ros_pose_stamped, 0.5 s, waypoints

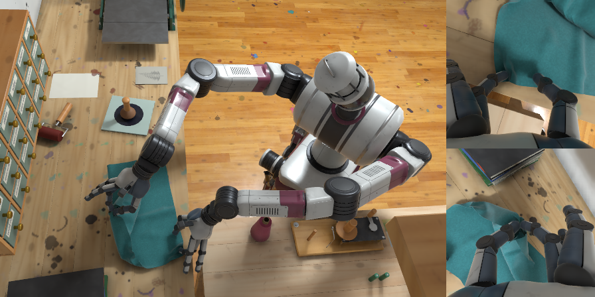R 923 -355 131, 65 -15 -74, 18 -92 34, 0, tips 0 -10 144, 23 77 146, 0 7 145, -23 77 145. L 839 -176 18, 50 -31 -81, -50 -86 1, 43, tips 0 31 145, 23 -101 130, 0 -30 147, -23 -103 129. Camera 1161 106 1189, -48 -28 -83, -62 78 10
right_pose: {position: {x: 0.9227, y: -0.3553, z: 0.1309}, orientation: {x: 0.922, y: 0.146, z: 0.332, w: 0.132}}
right_gripper: {position: 0.0000}
right_thumb: {thumb_x: 0.0000, thumb_y: -0.0102, thumb_z: 0.1442}
right_index: {index_x: 0.0230, index_y: 0.0772, index_z: 0.1455}
right_middle: {middle_x: 0.0000, middle_y: 0.0067, middle_z: 0.1451}
right_ring: {ring_x: -0.0230, ring_y: 0.0775, ring_z: 0.1453}
left_pose: {position: {x: 0.8393, y: -0.1755, z: 0.0176}, orientation: {x: 0.919, y: -0.245, z: 0.298, w: 0.087}}
left_gripper: {position: 0.0426}
left_thumb: {thumb_x: 0.0000, thumb_y: 0.0308, thumb_z: 0.1450}
left_index: {index_x: 0.0230, index_y: -0.1013, index_z: 0.1304}
left_middle: {middle_x: 0.0000, middle_y: -0.0295, middle_z: 0.1468}
left_ring: {ring_x: -0.0230, ring_y: -0.1027, ring_z: 0.1287}

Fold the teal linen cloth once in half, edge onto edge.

right_pose: {position: {x: 0.9235, y: -0.3553, z: 0.1296}, orientation: {x: 0.923, y: 0.146, z: 0.332, w: 0.132}}
right_gripper: {position: 0.0006}
right_thumb: {thumb_x: 0.0000, thumb_y: -0.0009, thumb_z: 0.1400}
right_index: {index_x: 0.0230, index_y: 0.0773, index_z: 0.1456}
right_middle: {middle_x: 0.0000, middle_y: -0.0064, middle_z: 0.1389}
right_ring: {ring_x: -0.0230, ring_y: 0.0774, ring_z: 0.1454}
left_pose: {position: {x: 0.8400, y: -0.1755, z: 0.0136}, orientation: {x: 0.919, y: -0.244, z: 0.295, w: 0.090}}
left_gripper: {position: 0.0000}
left_thumb: {thumb_x: 0.0000, thumb_y: 0.0075, thumb_z: 0.1400}
left_index: {index_x: 0.0230, index_y: -0.0993, index_z: 0.1324}
left_middle: {middle_x: 0.0000, middle_y: -0.0003, middle_z: 0.1391}
left_ring: {ring_x: -0.0230, ring_y: -0.0987, ring_z: 0.1317}
